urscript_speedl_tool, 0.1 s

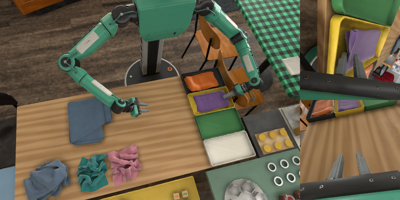R 21 1205 485, 80 57 19, 23 0 -97, 30. L 567 1261 597, -71 68 -18, -66 -73 -16, 15. Base. Camera 1293, 3 91 41, 100 -3 0

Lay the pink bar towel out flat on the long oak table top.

speedl(in_tool([0.000, 0.000, 0.000, 0.00, 0.00, 0.00]), a=5) # right
rq_move(185) # right
speedl(in_tool([0.001, -0.004, -0.052, 0.00, 0.00, 0.00]), a=5) # left
rq_move(219) # left
set_base([0.000, 0.000, 0.00])
